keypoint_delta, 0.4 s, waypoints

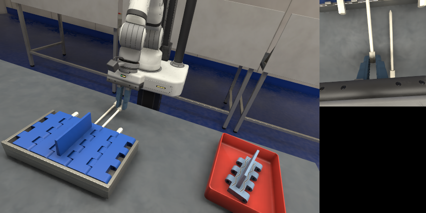R -72 365 531, -7 98 -19, -95 0 31, 12. Camera 414, 9 55 83, 99 -16 0

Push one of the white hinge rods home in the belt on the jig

R477501433489499503512499495
